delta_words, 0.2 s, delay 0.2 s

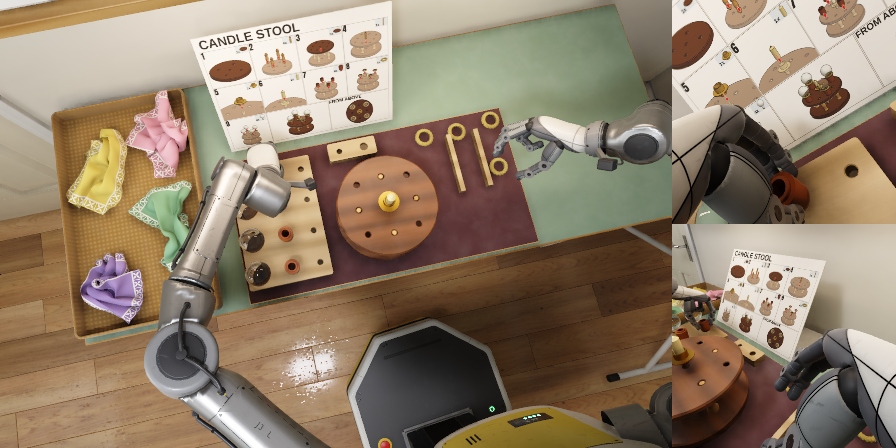R 366 885 290, -46 82 -35, -61 0 79, 48, tips 13 19 134, 25 83 136, 6 83 135, -11 44 71. L -144 1024 314, 0 100 0, 30 0 -95, 25, tips 15 -27 134, 25 -67 135, 6 -70 136, -11 -47 60. Base. Camera 1087, 0 98 18, 100 0 0

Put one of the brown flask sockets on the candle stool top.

R right 0t500500500i500501500r500500500 L up 20 near 1 close 15t501489498i500504499m500507498r499501500 B500500500
